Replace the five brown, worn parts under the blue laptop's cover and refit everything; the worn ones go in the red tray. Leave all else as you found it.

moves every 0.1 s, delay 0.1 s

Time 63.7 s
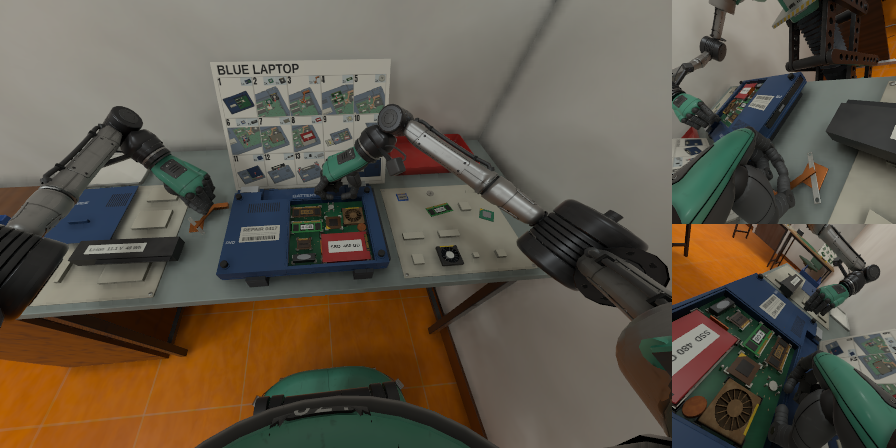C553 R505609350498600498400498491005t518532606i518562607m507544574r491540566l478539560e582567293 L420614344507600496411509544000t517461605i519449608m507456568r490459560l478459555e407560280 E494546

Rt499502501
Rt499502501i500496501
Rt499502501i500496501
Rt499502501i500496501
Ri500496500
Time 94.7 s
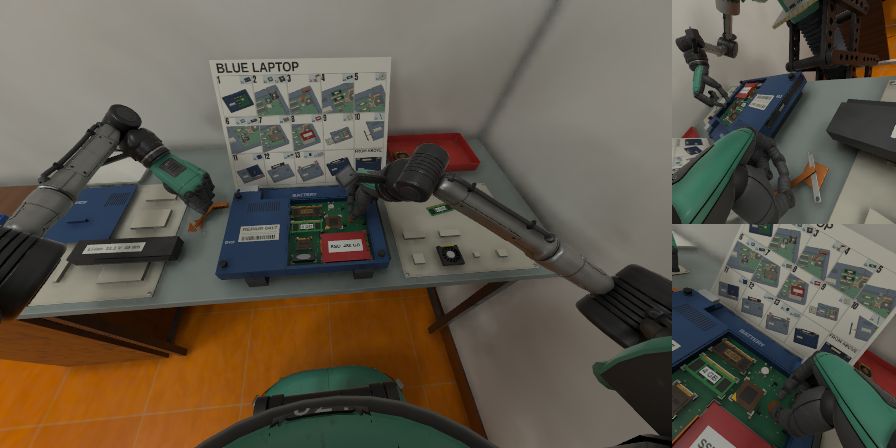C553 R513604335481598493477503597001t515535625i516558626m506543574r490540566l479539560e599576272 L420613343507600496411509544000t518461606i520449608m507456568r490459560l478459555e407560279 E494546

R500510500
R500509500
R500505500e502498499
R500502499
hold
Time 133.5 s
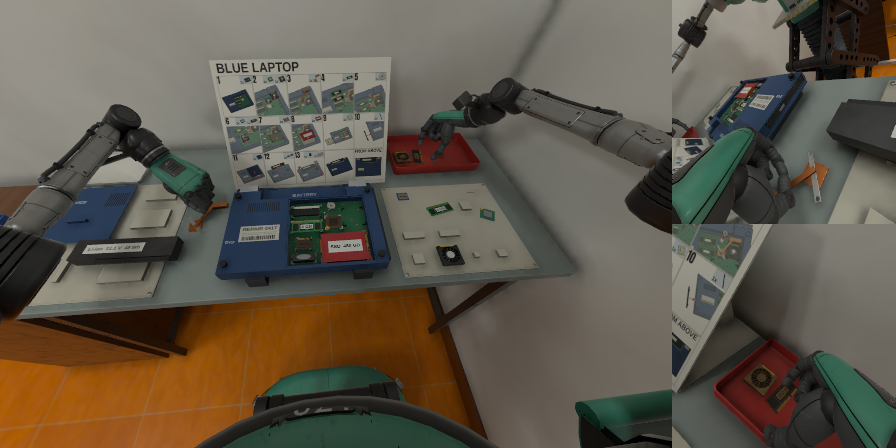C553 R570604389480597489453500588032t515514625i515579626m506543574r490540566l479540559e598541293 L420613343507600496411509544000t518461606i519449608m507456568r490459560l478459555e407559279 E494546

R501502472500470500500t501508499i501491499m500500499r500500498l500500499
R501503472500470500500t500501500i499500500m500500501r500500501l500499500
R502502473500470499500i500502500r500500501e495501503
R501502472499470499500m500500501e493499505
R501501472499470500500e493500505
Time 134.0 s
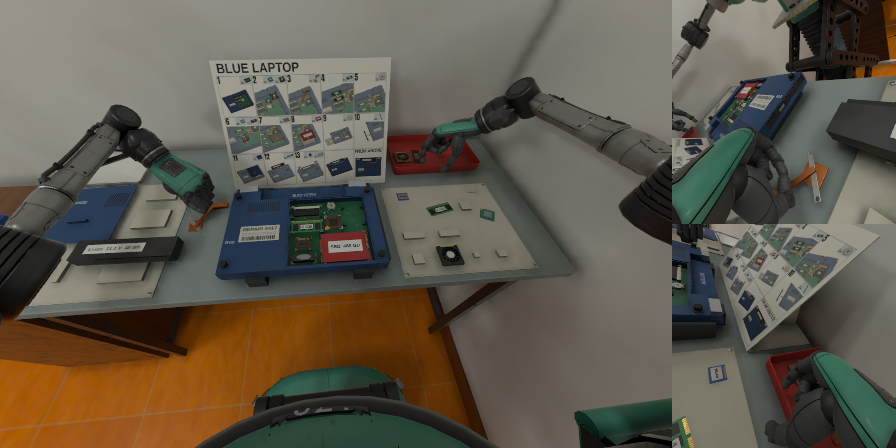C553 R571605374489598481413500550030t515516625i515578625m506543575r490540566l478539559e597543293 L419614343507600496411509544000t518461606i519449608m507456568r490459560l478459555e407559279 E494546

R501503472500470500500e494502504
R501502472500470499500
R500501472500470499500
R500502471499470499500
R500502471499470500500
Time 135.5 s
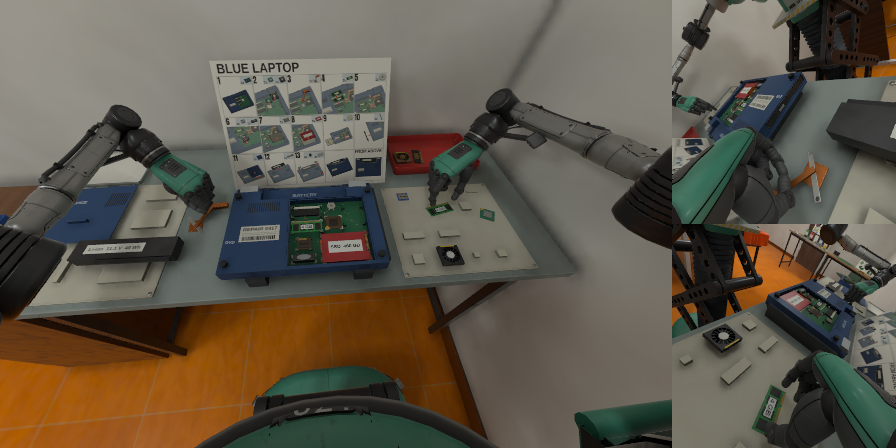C553 R572612350507598479405500468031t515515625i515579625m506543574r490540566l478539559e597545293 L420613343507600496411509544000t518461606i519449608m507456568r490459560l478459555e407560279 E494546

R500513498
R500507499
hold
hold
R500502499499499500500
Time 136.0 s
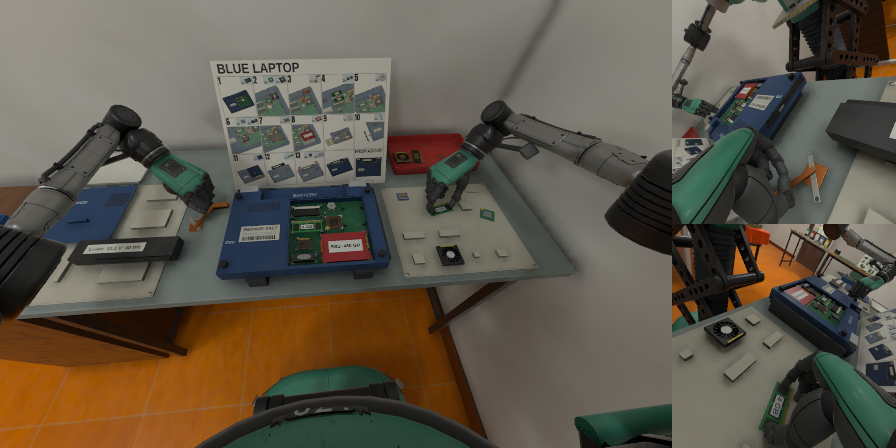C553 R572615350507598479405500468031t515515624i515579625m506543574r490540566l478539559e596546293 L420613343507600496411509544000t518461606i519449608m507456568r490459560l478459555e407560280 E494546

Rt500506500i500495500
hold
Ri500499500
Ri499500500
Rt500505500
Rt500505500
hold
Rt500506500i501500500
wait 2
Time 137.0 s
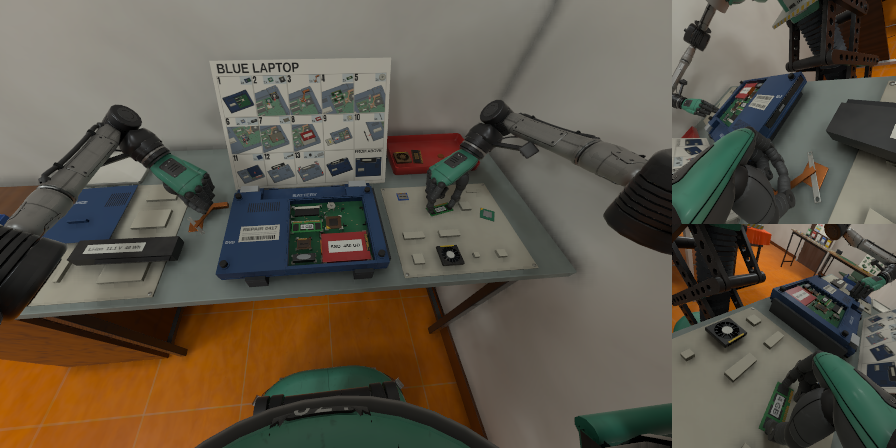C553 R572615350508597479406500467027t516519625i515579626m506543574r490540566l478539559e596546293 L420613343507600496411509544000t518461606i519449608m507456568r490459560l478459555e407560279 E494546

Rt500504499i500497500
Rt500508498i500492499m500500498r500500498l501501499
Rt500513497i501486498m500500497r500500497l501501497
Rt500515497i501484498m500500497
Rm500500497r500500497
Rm500500497r500500497l500500498
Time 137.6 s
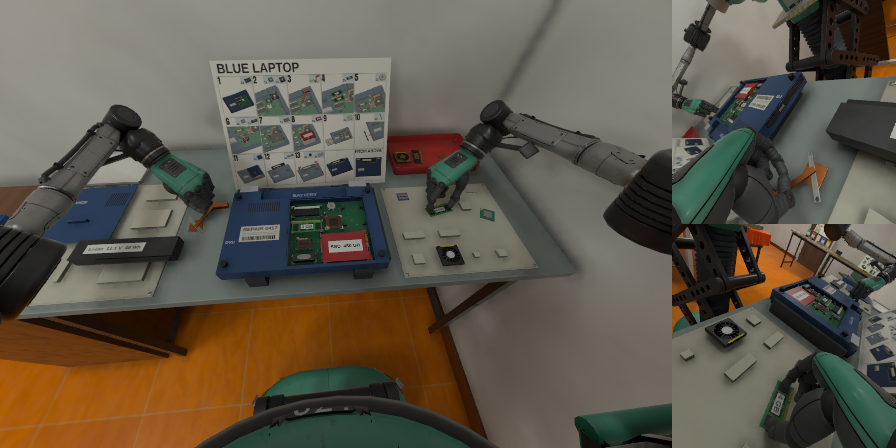C553 R572615350507597479406500467026t516520625i515578626m506544571r490540563l479540556e596547293 L420613343507600496411509544000t518461606i519449608m507456568r490459560l478459555e407560279 E494546

R501500500m500500497l501500498
R501497500m500500497r500500497l500501498
R501491500m500500497l500501498
R500485500
R499486499m500500497r500501497l500501498
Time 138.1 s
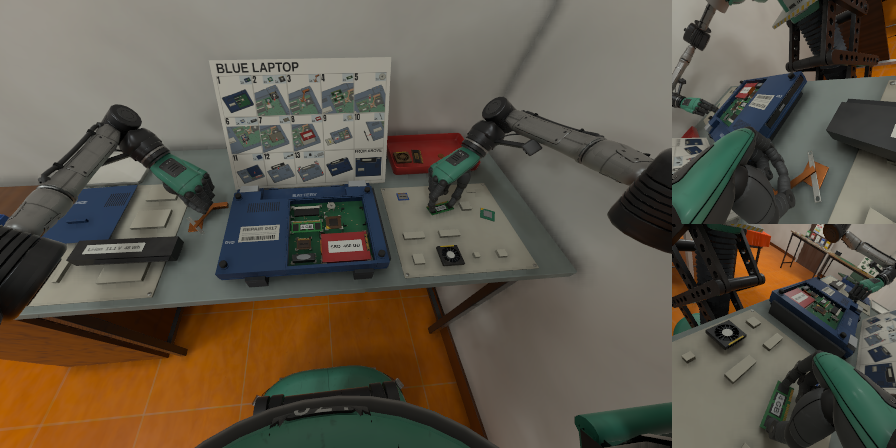C553 R572612350507597479406500467026t515520625i515578626m506544566r490540559l479541554e597545293 L419613343507600496411509544000t518461606i519449608m507456568r490459560l478459555e407559279 E494546

R500493499
hold
Rm500501498r500501499l500501498
hold
R493496499500501500500
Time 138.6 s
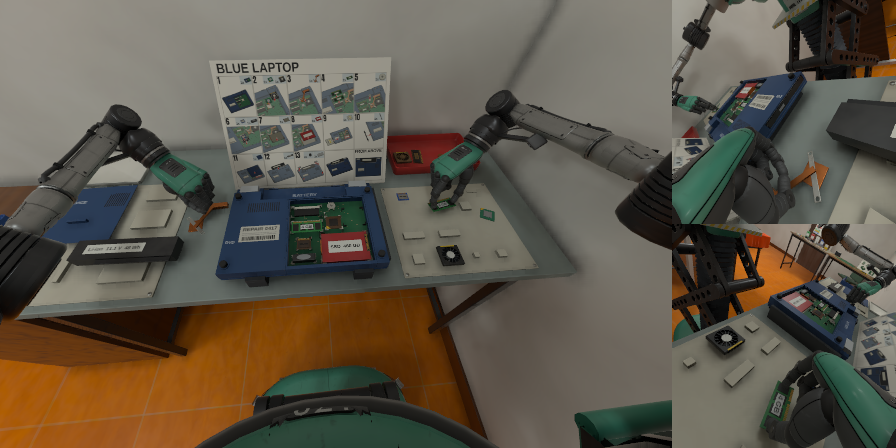C553 R572610349507597478406500467026t515520625i515578626m506545563r490542557l478542551e598545292 L419613343507600496411509544000t518461606i519449608m507456568r490459560l478459555e407559279 E494546

R480490497500502500500r499501499
R467484496500504500500
R458480495500504500500e504491498
R455478494500505500500
R454478493500505500500
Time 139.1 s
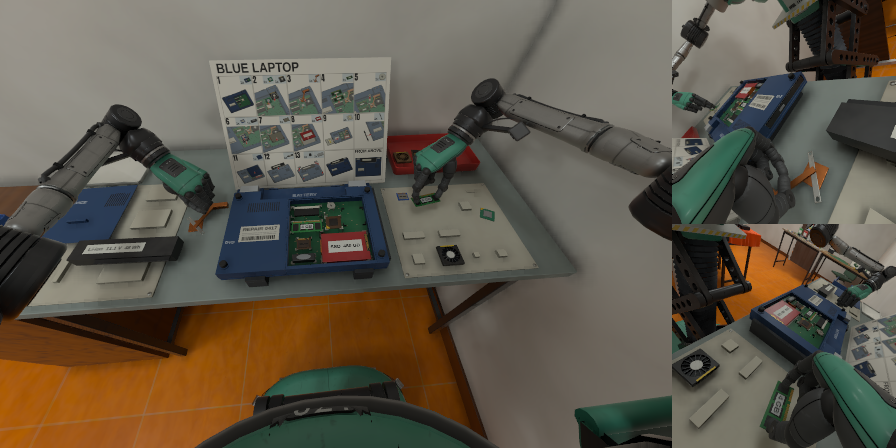C553 R552601347507597478403501474026t515520625i515578626m506545563r489542556l478542550e599541292 L420613343507600496411509544000t518461606i519449608m507456568r490459560l478459555e407560279 E494546

R453481493499505501500
R452485494499504501500
R451491494500504500500e488496508
R449497493500504500500e486497509
R449500493500504501500e483500510
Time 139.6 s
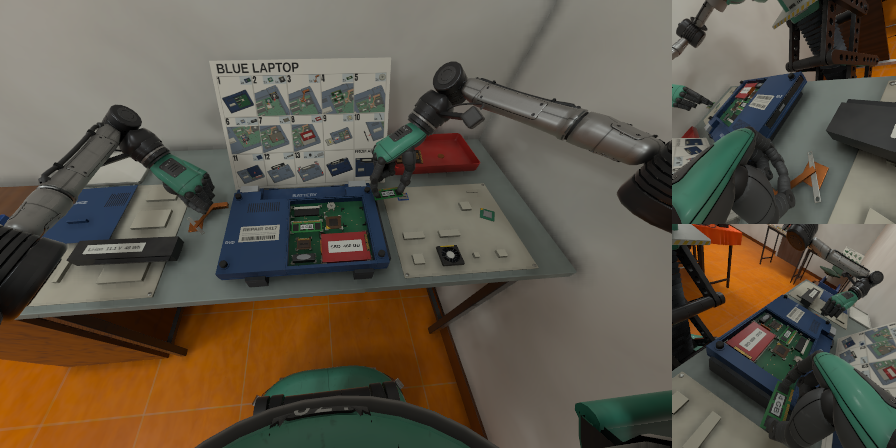C553 R528596345505597477402501481026t515520625i515578626m506545563r489542556l478542550e594540296 L420614343507600496411509544000t518461606i519449608m507456568r490459560l478459555e407559279 E494546

R449502493500504501500e481503511
R449501493500504501500e479502511
R450502493500504500500e476502511
R450500494500504500500e473501511
R450501493500504501500e472501510
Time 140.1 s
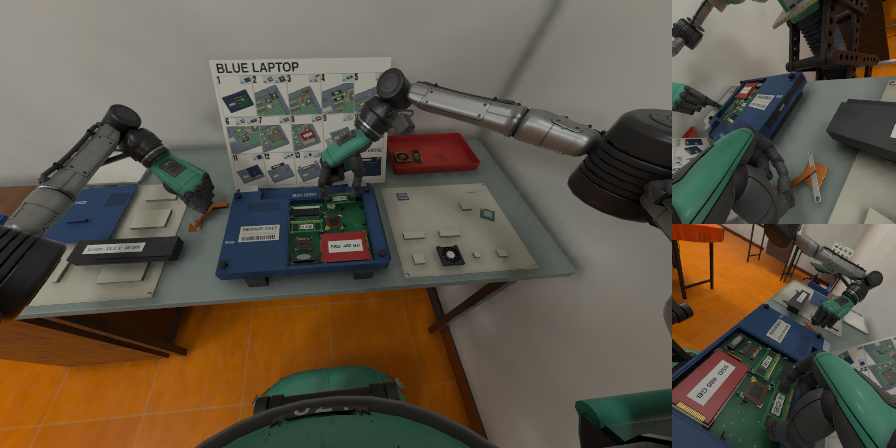C553 R498597341504597476401501489026t515520625i515578626m506545563r489542556l478542550e581541302 L419613343507600496411509544000t518461606i519449608m507456568r490459560l478459555e407559279 E494546

R457505494501503501500
R471512496501502500500
R485514498
R494507499
hold
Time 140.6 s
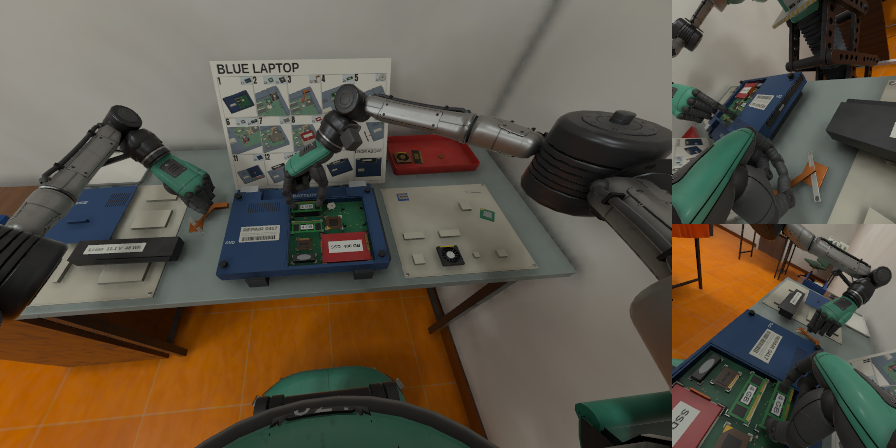C553 R487601340503597476400501491026t515520625i515578626m506545563r489542556l478542550e572543304 L420614343507600496411509544000t518461606i519449608m507456568r490459560l478459555e407559279 E494546

hold
R501506500499500501500
R502511500498500501500
R501511500
R500508500
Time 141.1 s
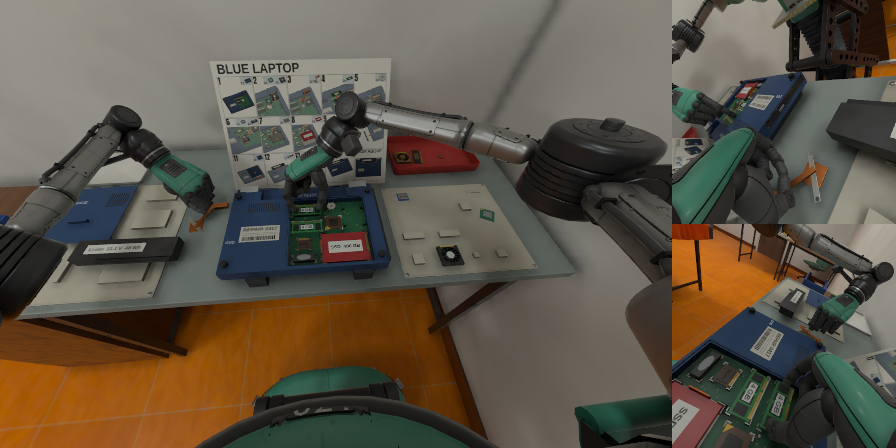C553 R487605340502597474400500491026t515520625i515578626m506545563r489542556l478542550e571545304 L420614343507600496411509544000t518461606i519449608m507456568r490459560l478459555e407560279 E494546

R500507500
R500508500
R500511500
R501513500
R501513499
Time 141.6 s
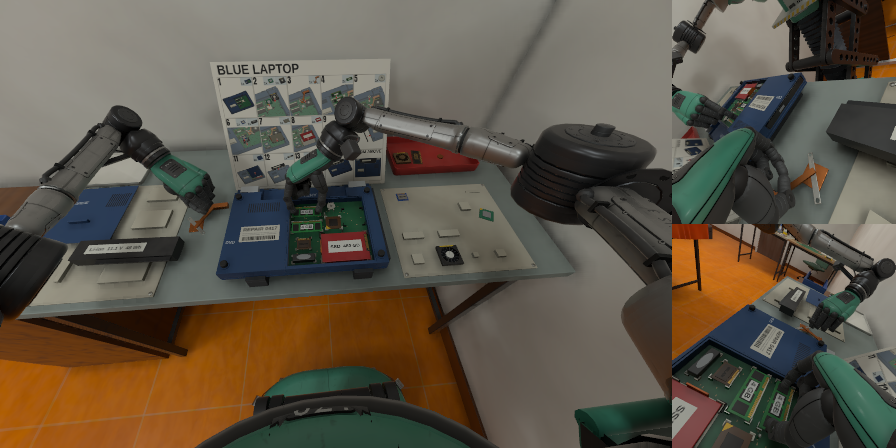C553 R487606341502597475400500491027t516519625i516577626m506545563r489542556l478542550e570546305 L419614344507600496411508544000t518461606i519449608m507456568r490459560l478459555e407560280 E494546

R501512499
R501507499
R501501499t500516497i501486497r500501500
R501500499t500511498i501489498m500500502r500500502l501499502
Rt500502499i501496499m500499507r501498506l501497504
Rt499496500i500501500m500499507r500498505l501498506
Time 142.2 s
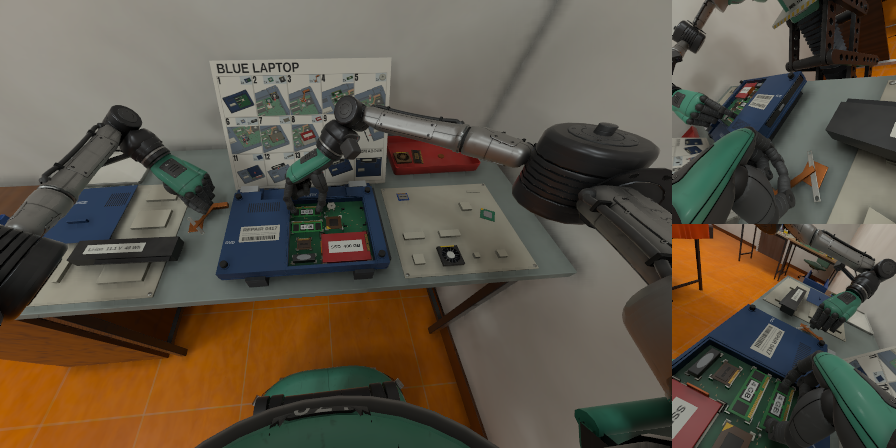C553 R487606340503597475400500491026t516519624i515578625m506544567r490541560l479540553e571546304 L420614343507600496411509544000t518461606i519449608m507456568r490459560l478459555e407560279 E494546

Rm500500506r500498507l501498507
Rt500495500m500500506l500499505
Rt500495500r500500504
Rt500495500
Rt500499500
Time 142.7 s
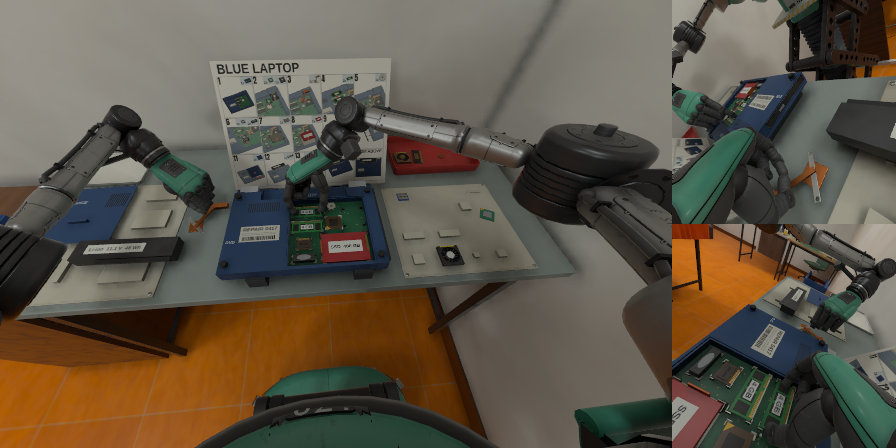C553 R487606340502597475400500491032t515514624i515578626m506544574r490540566l478539559e571546304 L419614343507600496411509544000t518461606i519449608m507456568r490459560l478459555e407559279 E494546

Rt500501500
hold
R500499500
R500493500
R500487498t500503500i500497500e504490501
R500485488t500508500i500491500
R501487476501500500500t500512500i500488500
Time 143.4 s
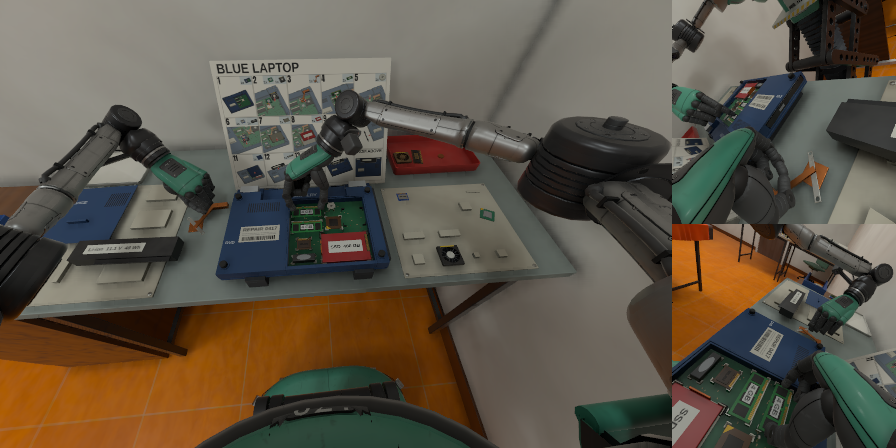C553 R487601338502597475400500491027t515517624i515576626m506544574r490540566l478539559e573543304 L420614343507600496411509544000t518461606i519449608m507456568r490459560l478459555e407559279 E494546

R501493463502500500500t500511500i500487500
R501499454502500500500t500510500i500494500
R500502459502499501500t500508500i500493500e520496493
R500502470t500503500
R500501485t500503500
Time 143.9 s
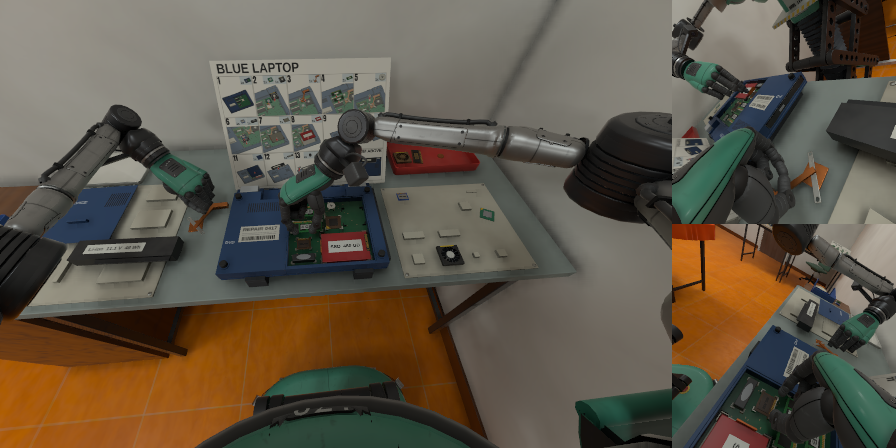C553 R487600319502598479400500491006t515531624i515562626m506544574r490540566l478539559e584541301 L419613343507600496411509544000t518461606i519449608m507456568r490459560l478459555e407559279 E494546

R500501495500500500500t500504499i501494498m500500499
Rt500502500i500500499m500500499
Ri500501500m501500500
R500499500m500500501
hold
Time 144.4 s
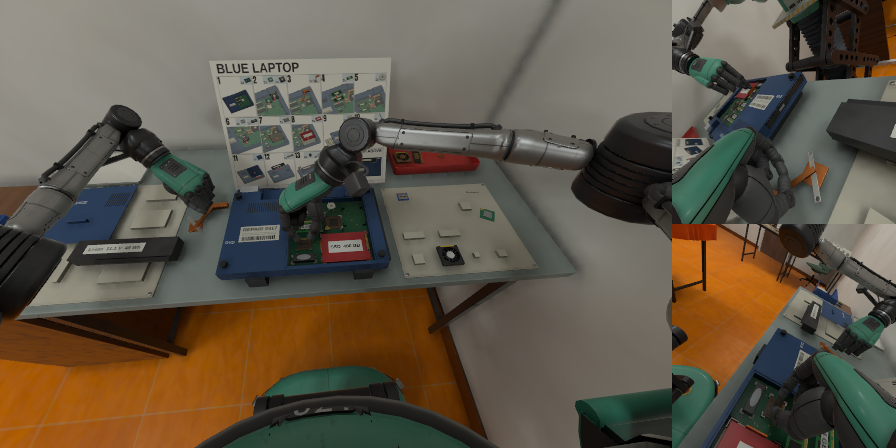C553 R487600318502598479400500491004t515533624i516561625m506544575r490540566l478539559e585541300 L420613343507600496411509544000t518461606i519449608m507456568r490459560l478459555e407560279 E494546

R500501500
R499508501499500499500
R498514501
R498514500
R499510500
hold
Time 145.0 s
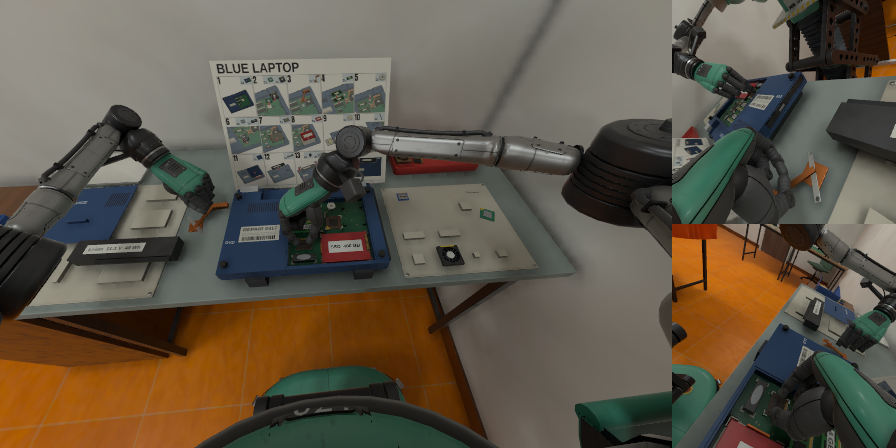C553 R486606318503597478400501491004t515533624i516561626m506544575r490540566l478539559e583544301 L420614343507600496411509544000t518461606i519449608m507456568r490459560l478459555e407560279 E494546

hold
Ri500497500
Ri500495500
Rt500502500i500499500
Rt500507498i501494498m500500499r500500499
Rt501513496i502489495m500500497r500500497l501501498
